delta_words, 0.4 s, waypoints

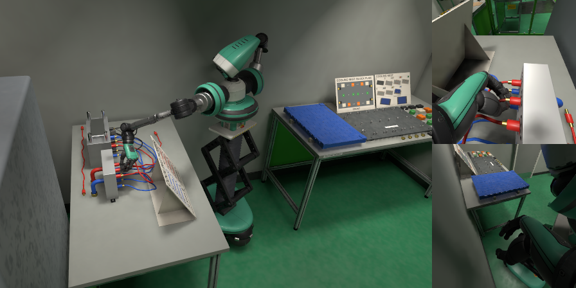R 183 953 2232, 8 87 48, 90 14 -40, 29, tips 15 25 124, 24 69 125, 6 68 125, -10 40 66, -21 39 59. L -418 1112 1350, -41 87 -26, -72 -14 68, 3, tips 12 -35 124, 24 -52 126, 5 -54 126, -10 -42 56, -22 -42 51. Base. Camera 2093, 4 56 83, 100 -8 0

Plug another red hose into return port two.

R left 2 tipaway 0 close 1t500500500i500501500m500500500r500500500l500500500 L left 6 down 1 near 4 tipaway 0 close 3t504484495i498509497m500509496r500500500l500500500 B500500500
